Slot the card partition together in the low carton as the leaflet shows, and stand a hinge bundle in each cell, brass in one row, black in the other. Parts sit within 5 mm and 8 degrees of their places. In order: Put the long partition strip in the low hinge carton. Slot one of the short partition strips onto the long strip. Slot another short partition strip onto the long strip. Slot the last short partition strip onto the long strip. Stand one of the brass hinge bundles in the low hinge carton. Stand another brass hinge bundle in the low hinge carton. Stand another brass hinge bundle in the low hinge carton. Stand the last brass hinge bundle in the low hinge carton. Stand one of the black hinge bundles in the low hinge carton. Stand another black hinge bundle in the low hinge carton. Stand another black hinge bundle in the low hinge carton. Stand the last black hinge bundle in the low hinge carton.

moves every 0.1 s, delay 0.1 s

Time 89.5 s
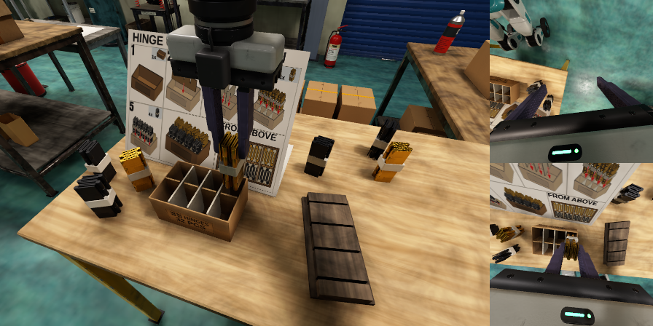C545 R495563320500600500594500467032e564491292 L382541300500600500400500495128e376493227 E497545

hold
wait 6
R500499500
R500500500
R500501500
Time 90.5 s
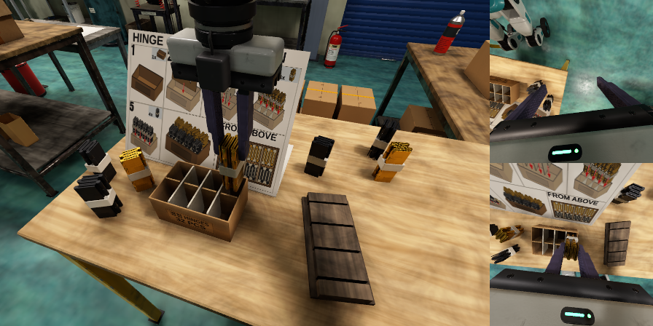C545 R495563321500600500594500467032e564491292 L382541300500600500400500495128e376493227 E497545

R500501500
R500501500
R500500500
R500500500
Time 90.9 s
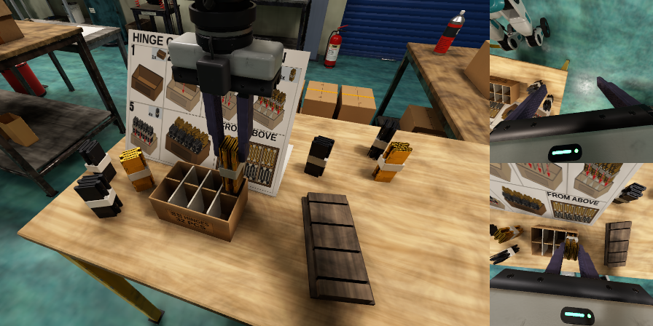C545 R495564321500600500594500467032e564492292 L382541300500600500400500495128e376493227 E497545

R500501500500499500500
R500501499
R500500499
R500500500
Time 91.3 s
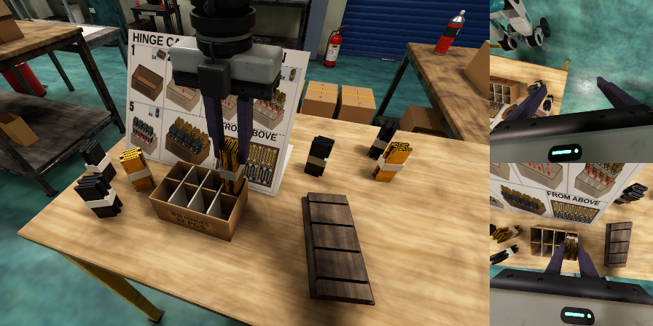C545 R495565321500600500595500467032e564492292 L382541300500600500400500495128e376493227 E497545

R500501500
R500502500
R500501500
hold
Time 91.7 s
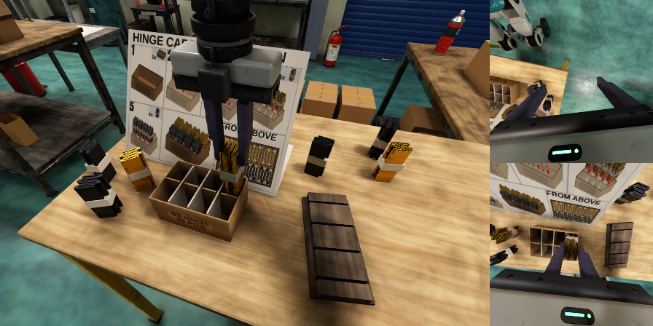C545 R495567321500600500595500467032e564492293 L382541300500600500400500495128e376493227 E497545

R500498499
hold
hold
hold
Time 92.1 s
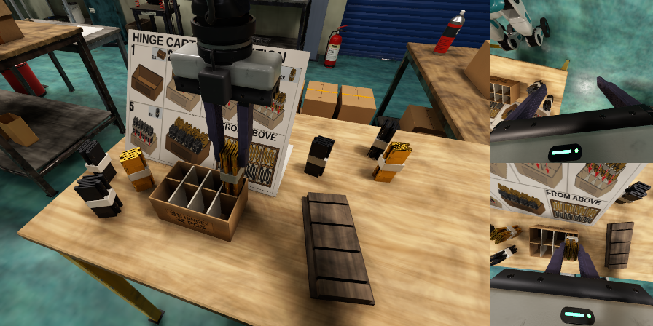C545 R495567321500600500595500467032e564493293 L382541300500600500400500495128e376493227 E497545

hold
R500498500
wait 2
R500499500
R500501500
R500503500
R500505499
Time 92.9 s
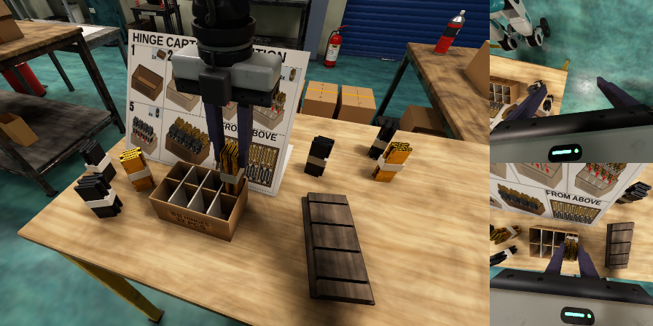C545 R495568321500600500595500467032e564493293 L382541300500600500400500495128e376493227 E497545

R499507500
R499508501
R500509500
R500508500
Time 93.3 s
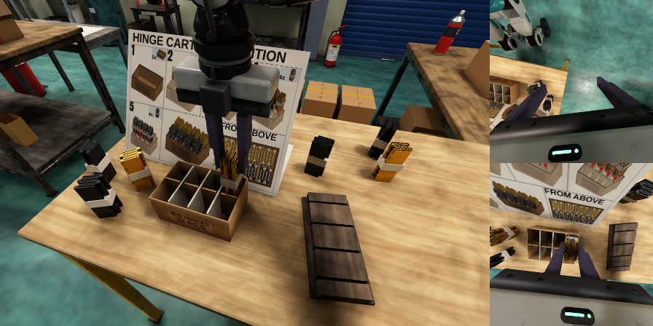C545 R494572321500600500595500467032e564494294 L382541300500600500400500495128e376493227 E497545

R500508500
R500508499
R501508499
R500508500
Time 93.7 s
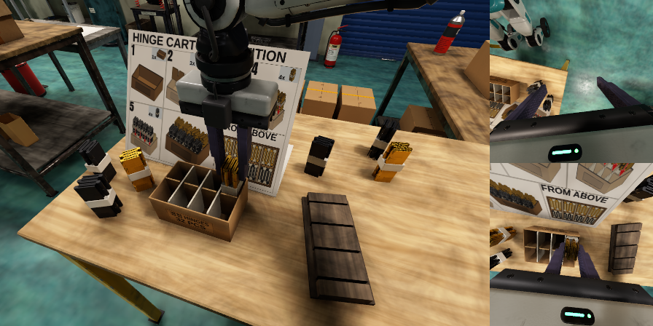C545 R494577321500600500595500467032e564496295 L382541300500600500400500495128e376493227 E497545

R500509500
R500508499
R500507499
R500506500
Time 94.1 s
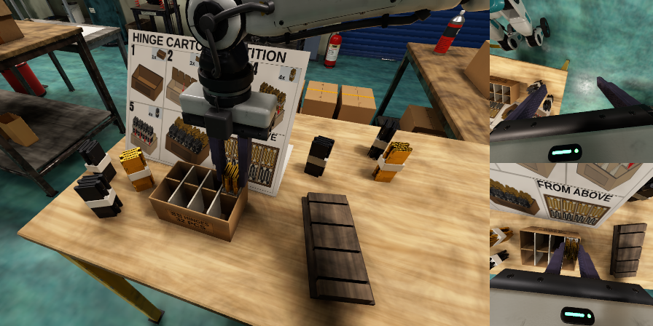C545 R495581321500600500595500467032e564498296 L382541300500600500400500495128e376493227 E497545

R500504500
R500501499
R500500499
hold
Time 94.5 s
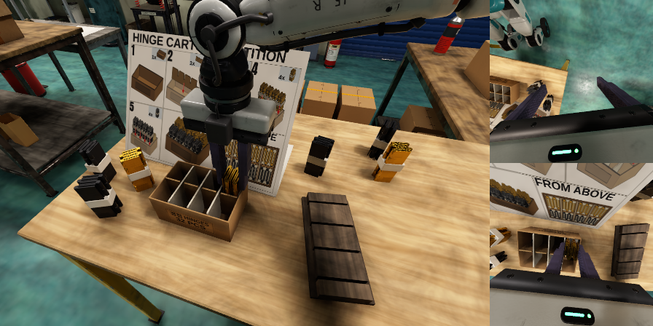C545 R494583321500600500595500467032e564499297 L382541300500600500400500495128e376493227 E497545

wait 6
R500502499500500500515
R500502499500500500512
hold
R500502500
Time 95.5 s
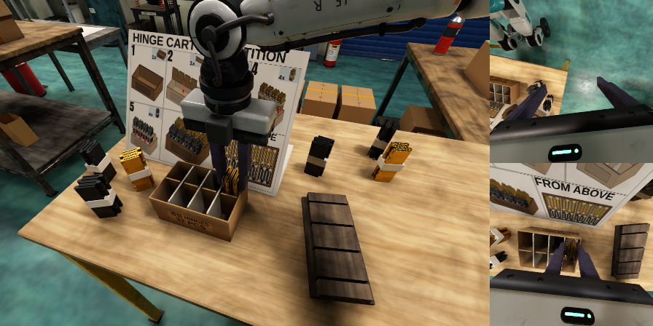C545 R494583321500600500595501467032e564499297 L382541300500600500400500495128e376493228 E497545

hold
hold
hold
hold
R500494500
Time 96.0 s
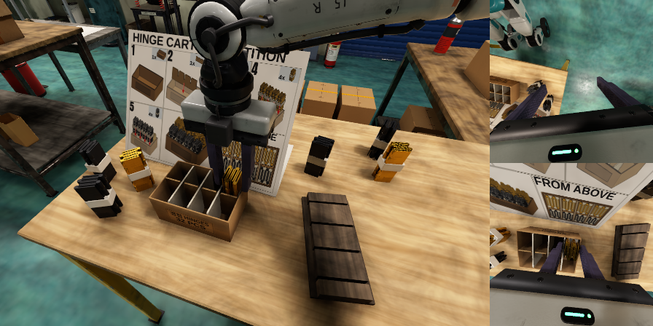C545 R495583321500600500595500467044e564499297 L382541300500600500400500495128e376493227 E497545

R500488500
R500482500
R501478500
R504473500
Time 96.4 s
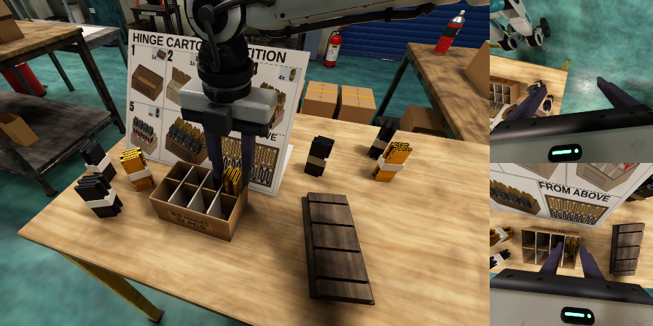C545 R495577321500600500595501467044e564497296 L382541300500600500400500495128e376493227 E497545

R509470500
R520478501e515489491
R530488502500499500500
R535496501500497500500
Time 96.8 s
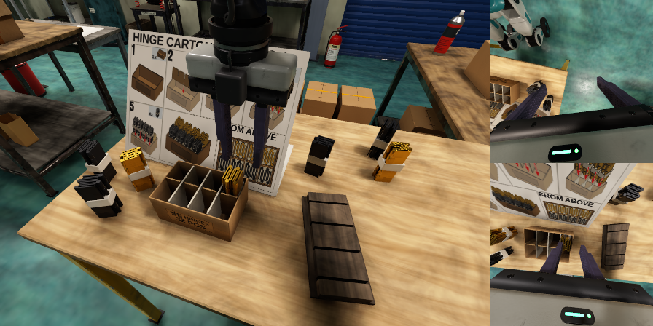C545 R501567321500600501595501468044e569492292 L382541300500600500400500495128e376493228 E497545

R536499501499497499503
R536501501499498499500
R536501502500498500507
R536500503500497500500
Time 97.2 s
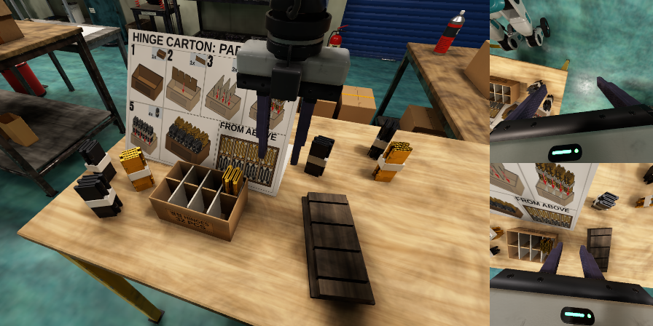C545 R517566322500600500596500471044e583492289 L382541300501600500400501495128e376493227 E497545

R535500504500497499509
R534500504500498499500
R535499505500498500504
R535498507500498500500e522505489
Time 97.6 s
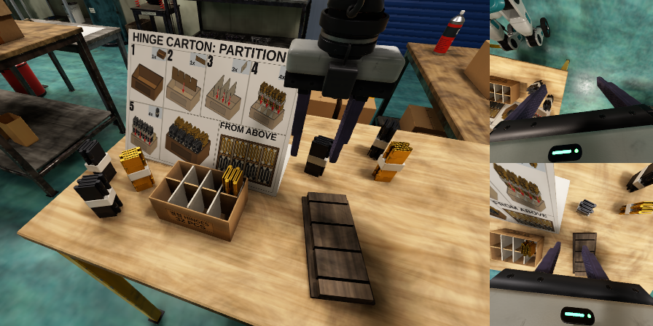C545 R532566323500600500597501475058e595495285 L382541300501600500400501495128e376493227 E497545

R534498509500498499503e519504490
R533499510500498499500e517506491
R533500511500498500503e517508491
R534500512500497500500
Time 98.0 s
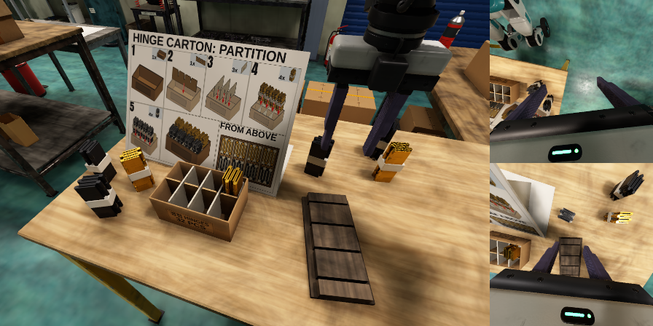C545 R547566327499600500598501478064e605498280 L382541300500600500400500494128e376493227 E497545

R534500513
R534500514500498499500
R535500514500497499500
R534500514500497500500
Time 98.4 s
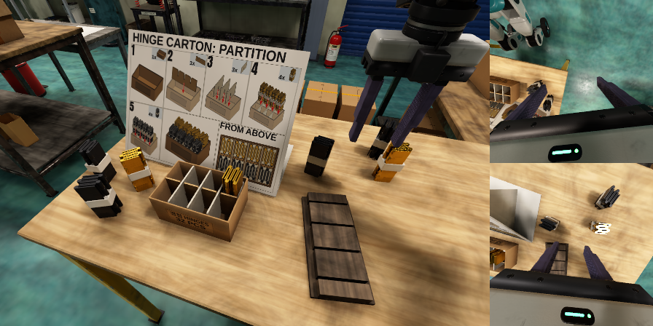C545 R562566333499600500598501482064e612502277 L382541300500600500400500495128e376493227 E497545

R534500513500498500500
R534500513
R533502513500499499500e505503496
R525507511
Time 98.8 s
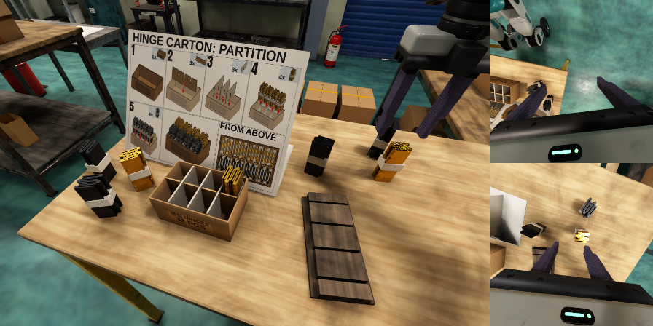C545 R577566339499600500599501485064e616506275 L382541300500600500400500495128e376493227 E497545

R517512508
R509515504
R503513501500500500500
R500507500
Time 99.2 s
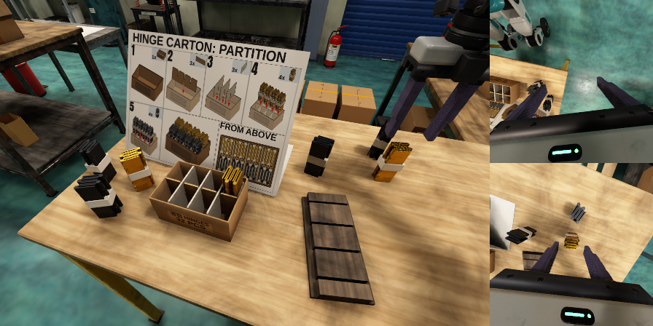C545 R584571342499600500599500486064e617508275 L382541300500600500400500495128e376493227 E497545

hold
R500500500
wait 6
R500504500500499500500
R500508500500499500496
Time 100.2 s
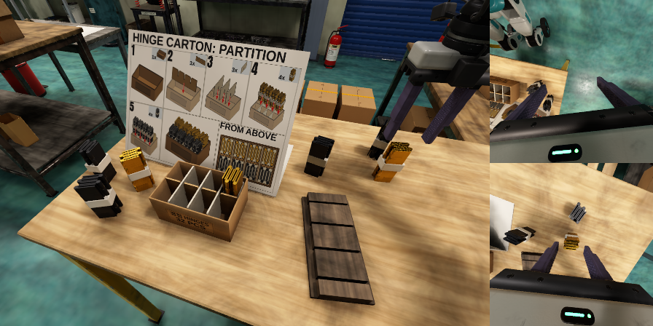C545 R584572342499600500599501486064e617509275 L382541300500600500400500495128e376493227 E497545

R500512500500499500500
R500515500500499500493
R500516500
R500516500
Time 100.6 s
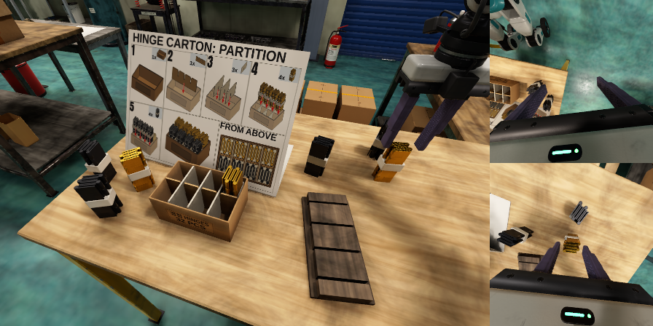C545 R584578342500600500599500487057e618511275 L382541300500600500400500495128e376493227 E497545

R500513500
R500508500
R500504500
hold
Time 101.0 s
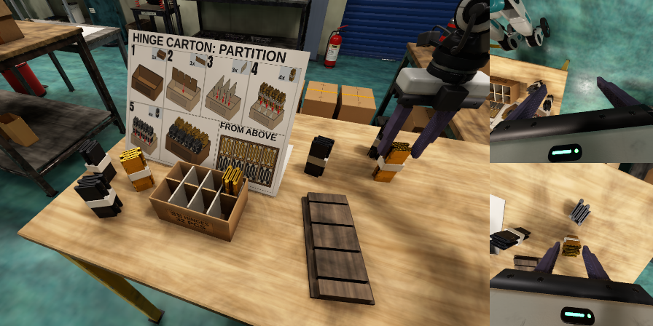C545 R584583342500600500599500487057e619513275 L382541300500600500400500495128e376493227 E497545

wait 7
R500500500500500500460
R500500500500500500460
R500500500500500500460
hold
R500500500500500500460
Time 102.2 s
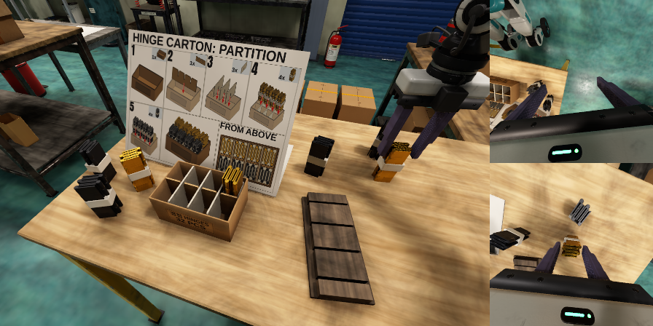C545 R584583342500600500599500487044e619513275 L382541300500600500400500495128e376493227 E497545

R500500500500500500490
R500500500500500500490
R500500500500500500490
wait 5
R500495500
R500489500
R499479501
R499472500
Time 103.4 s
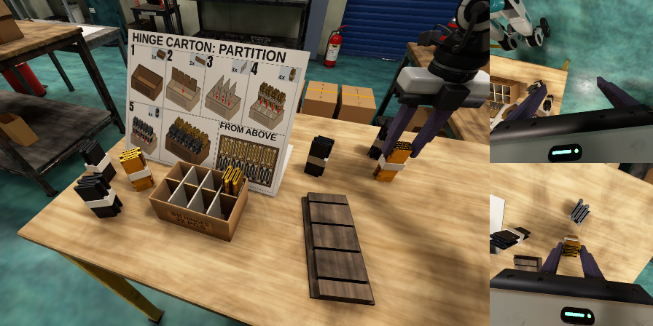C545 R584582342499600499599500487044e619512275 L381541300500600500400500495128e376493227 E497545

R499465501e495486498
R500462500e494484498
R499460499e494485498
R498461499500499500500e493487499
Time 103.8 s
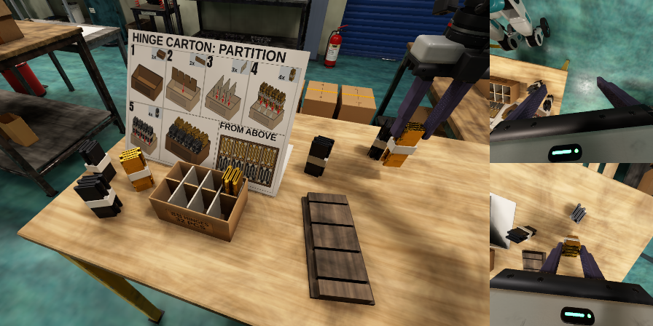C545 R584568342499600500599501487044e617507275 L382541300500600500400500495128e376493227 E497545

R492464497500494500500e492487500
R484469494501488500500e492488501
R475480491501486500500e492490501
R469491489500486500500e492493503
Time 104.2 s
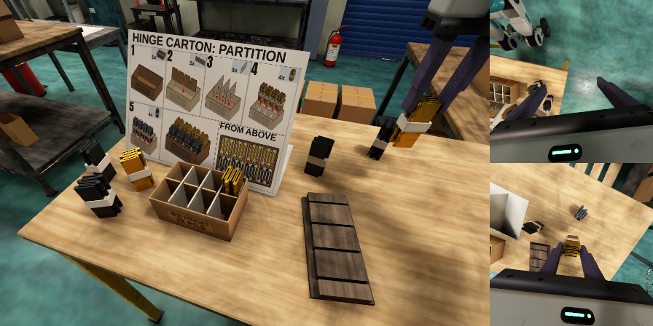C545 R580553341499600500600501497044e613502275 L381541300500600500400500495128e376493227 E497545

R465496489500485500500e491494505
R464498489500485500500e490494506
R465499487500485500500e490495507
R465498486500485500500e490495506
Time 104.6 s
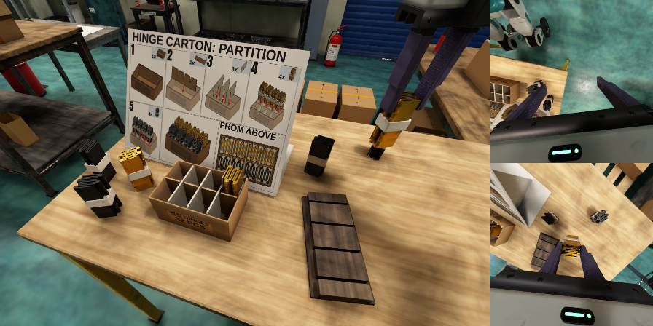C545 R565551336500600500598500519044e610499276 L382541300500600500400500495128e376493227 E497545

R465498486500486500500e489494506
R465498487500486500500e487494507
R465498488499485500500e485494508
R464498489499485501500e483494509
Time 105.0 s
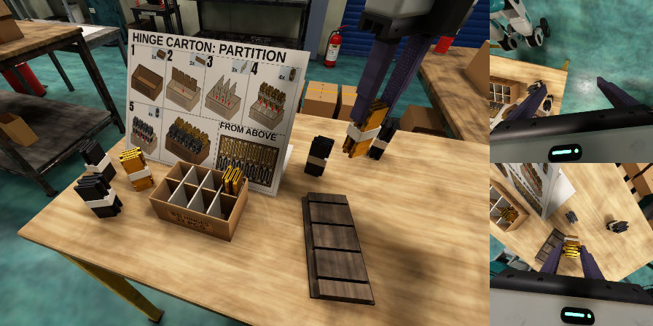C545 R550551330500600500592500540044e605497279 L382541300500600500400500495128e376493227 E497545

R464499490500485501500
R464499491500485500500
R463499492500486500500
R462499493500486500500
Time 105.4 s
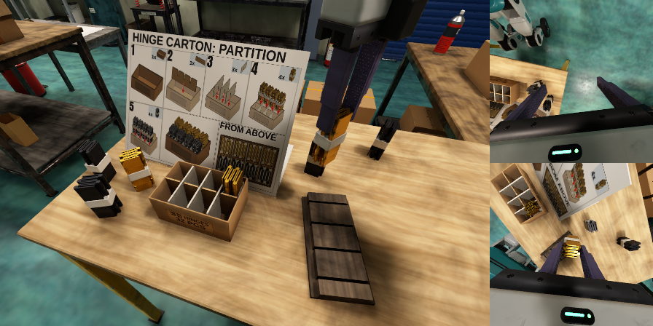C545 R534552325500600499580500561044e596495284 L381541300500600500400500495128e376493227 E497545

R463499494500485500500
R464498495500485501500
R464497497500485501500e472496508
R463497500500486500500
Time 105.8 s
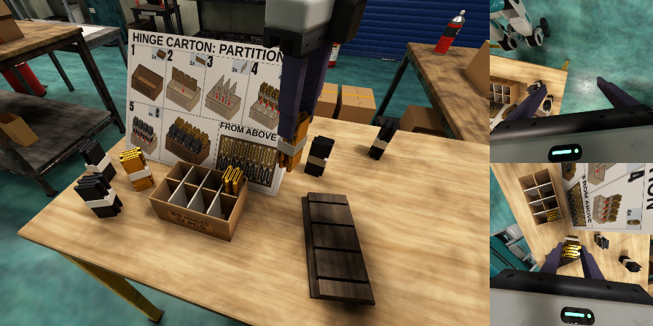C545 R518552323500600499564501577044e585494289 L382541300500600500400500495128e376493227 E497545

R462498501501486500500
R462499501501485500500
R463499501500485501500
R464499501500487501500
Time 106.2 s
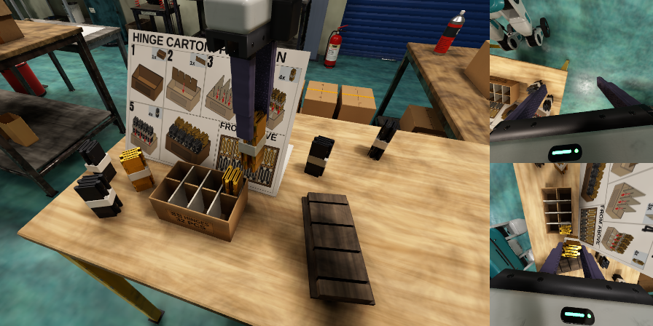C545 R501552323501600500545500589044e570493293 L382541300500600500400500495128e376493227 E497545

R466503502501492500500
R471510501
R483517500
R495519500
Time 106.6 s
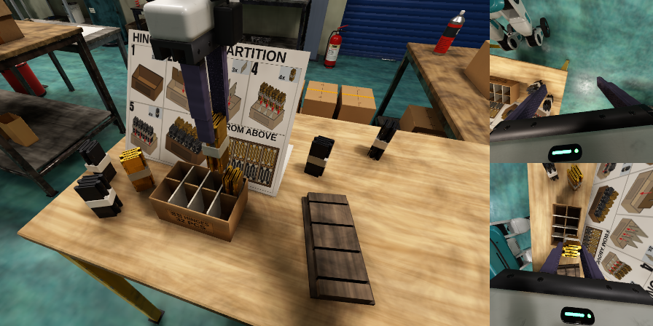C545 R487554323501600499533500594044e556496295 L382541300500600500400500495128e376493227 E497545

R500517500
R500511500
R500505500
hold
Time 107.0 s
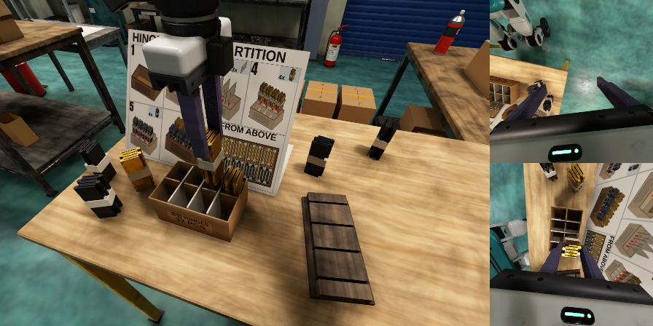C545 R485562323500600500534500594044e555499297 L382541300500600500400500495128e376493227 E497545

hold
hold
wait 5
R499498500
R499499500
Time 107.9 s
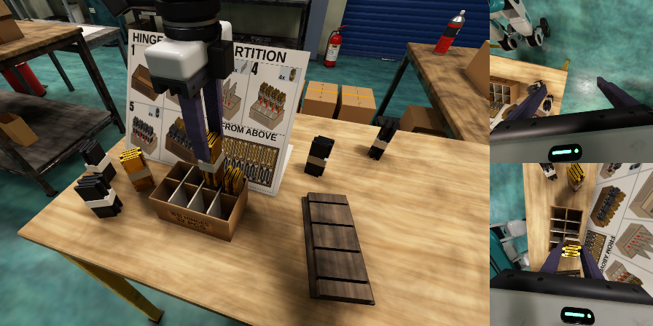C545 R485563323500600500534500594044e556499297 L382541300500600500400500495128e376493227 E497545

R500500499499500500500
R500500499
R500499499
R500499499
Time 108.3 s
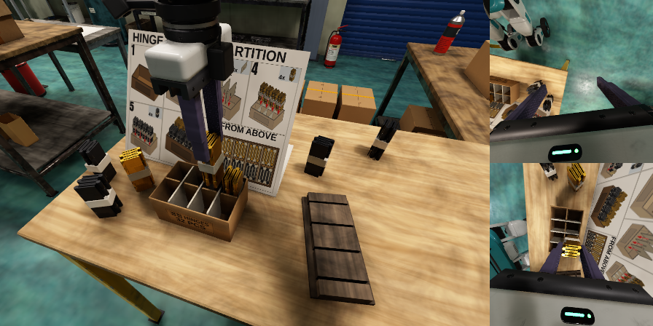C545 R485563323500600499534501594044e555500297 L382541300500600500400500495128e376493227 E497545

R500499499
R500500500
R500500500
R500500500
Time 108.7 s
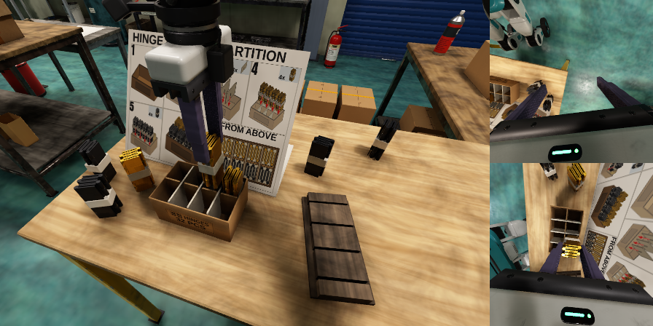C545 R485564323500600499534501594044e555500297 L382541300500600500400500495128e376493227 E497545

R500500499
R500500499
R500500500
R500501500e501498499
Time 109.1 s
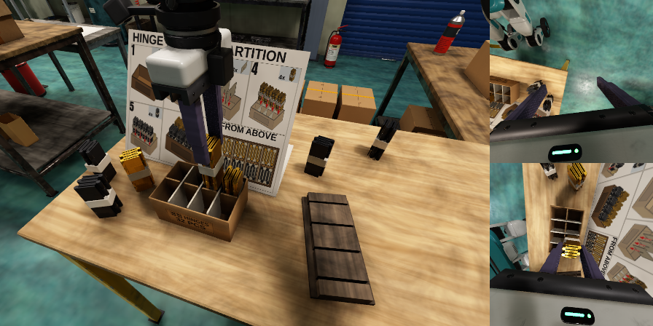C545 R485565323500600499534501594044e555500297 L382541300500600500400500495128e376493227 E497545

Re501498499
R500500499
hold
hold
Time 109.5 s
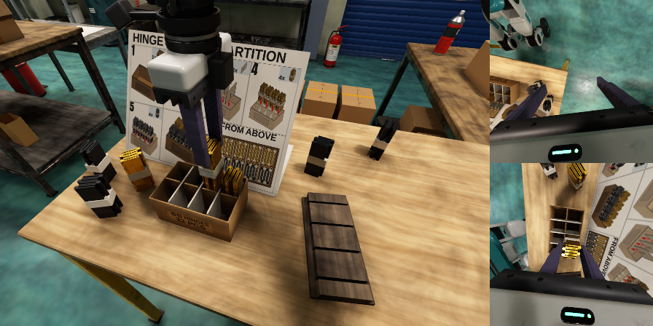C545 R485566323500600499534501594044e556500297 L382541300500600500400500495128e376493227 E497545

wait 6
R500499500
R500501501
R500503501
R500505500
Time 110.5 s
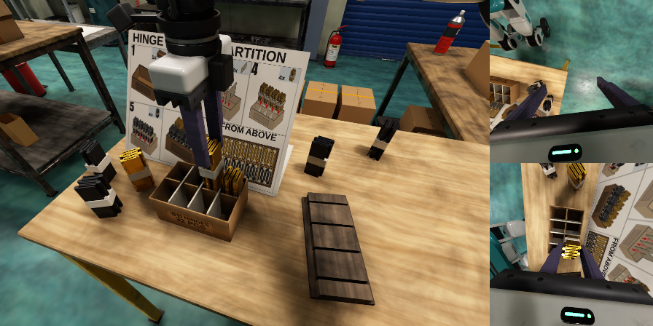C545 R485567323500600499534501594044e555501297 L382541300500600500400500495128e376493227 E497545

R500507499
R500508500
R500508500
R501508500
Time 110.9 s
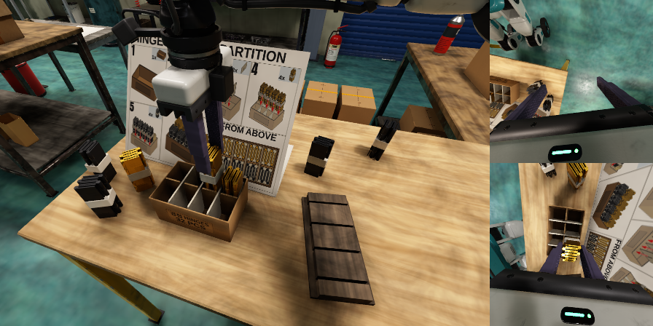C545 R485571323500600499534501594044e556502298 L382541300500600500400500495128e376493227 E497545

R500508499
R500509499
R500509500
R500508500
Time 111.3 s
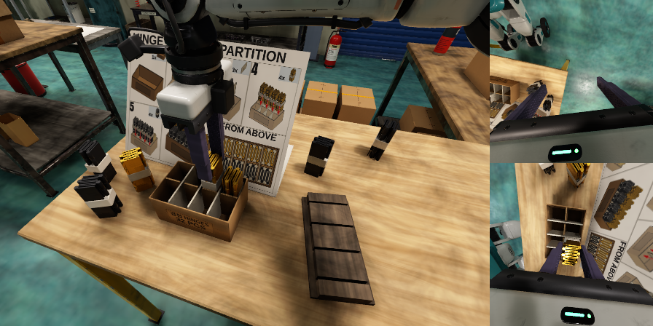C545 R485576323500600499534501594044e556504299 L382541300500600500400500495128e376493227 E497545

R500508500
R500508500
R500507500
R500505500
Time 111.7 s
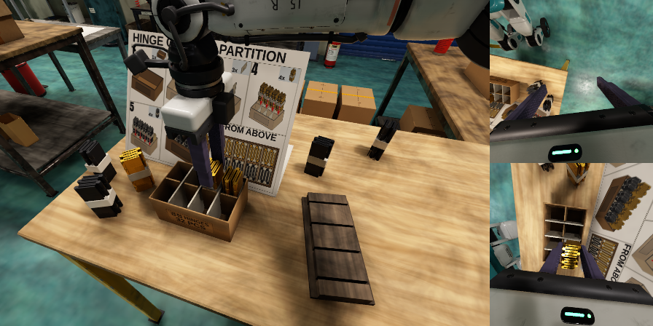C545 R485580323500600499534501594044e556506300 L382541300500600500400500495128e376493227 E497545

R500503500
R500501500
R500500500
hold
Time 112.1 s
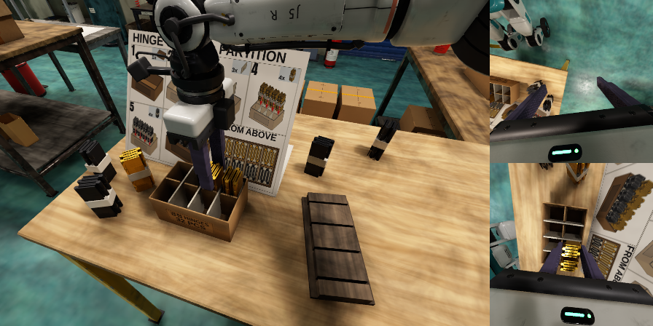C545 R485582323500600499534501594044e556507301 L382541300500600500400500495128e376493227 E497545

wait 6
R500501500500500501514
R500501500500500501512
R500501500500500500500
hold
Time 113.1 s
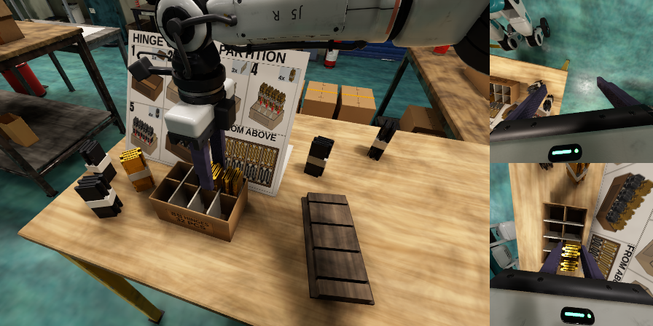C545 R485582323500600499534501594046e556508301 L381541300500600500400500495128e376493228 E497545

hold
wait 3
R500496499
R500491499
R500486500
